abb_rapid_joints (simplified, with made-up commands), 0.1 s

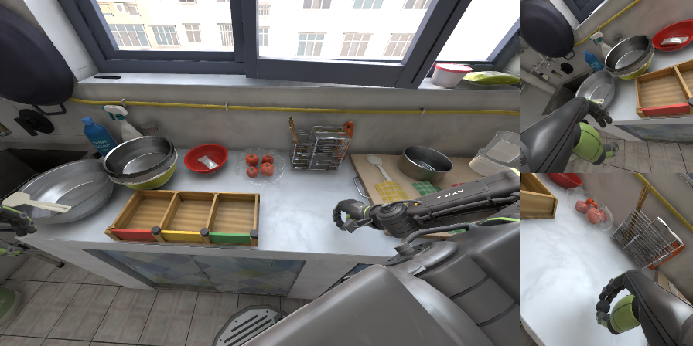R joints 10 111 -70 135 -13 -35 119, 255 -425 52, 1 0 -100, 97 -22 1, 19, tips 15 29 124, 24 62 126, 6 64 126, -10 42 56, -22 42 51. L joints 104 82 -98 116 71 -65 40, 463 372 243, 0 0 -100, -100 -3 0, 34, tips 15 -22 125, 24 -71 126, 6 -71 126, -10 -40 66, -21 -39 60. Torso joints 422. Base. Head -25 45. Camera 94 -34 614, 64 -30 -71, -42 -91 0
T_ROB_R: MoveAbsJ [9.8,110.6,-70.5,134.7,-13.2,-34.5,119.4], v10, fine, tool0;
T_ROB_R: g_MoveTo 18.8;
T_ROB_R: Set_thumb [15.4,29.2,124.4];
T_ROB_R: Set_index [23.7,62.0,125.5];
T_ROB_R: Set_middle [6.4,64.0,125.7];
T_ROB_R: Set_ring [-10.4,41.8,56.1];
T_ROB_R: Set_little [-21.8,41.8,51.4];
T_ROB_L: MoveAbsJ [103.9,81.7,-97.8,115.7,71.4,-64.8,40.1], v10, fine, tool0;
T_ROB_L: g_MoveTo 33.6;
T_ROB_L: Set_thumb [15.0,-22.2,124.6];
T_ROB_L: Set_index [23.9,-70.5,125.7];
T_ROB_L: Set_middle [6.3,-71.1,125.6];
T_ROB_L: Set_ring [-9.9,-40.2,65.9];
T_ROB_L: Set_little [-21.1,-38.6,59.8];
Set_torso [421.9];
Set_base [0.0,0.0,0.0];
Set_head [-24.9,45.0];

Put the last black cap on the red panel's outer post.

T_ROB_R: MoveAbsJ [3.4,108.9,-56.2,134.2,0.8,-35.8,109.9], v600, fine, tool0;
T_ROB_R: g_MoveTo 4.1;
T_ROB_R: Set_thumb [16.3,39.9,121.4];
T_ROB_R: Set_index [23.0,57.8,123.8];
T_ROB_R: Set_middle [6.2,59.1,124.1];
T_ROB_R: Set_ring [-10.6,42.0,55.8];
T_ROB_R: Set_little [-21.4,41.7,51.4];
T_ROB_L: g_MoveTo 34.1;
T_ROB_L: Set_thumb [15.1,-22.1,124.6];
T_ROB_L: Set_ring [-9.9,-40.1,65.9];
T_ROB_L: Set_little [-20.8,-38.6,59.8];
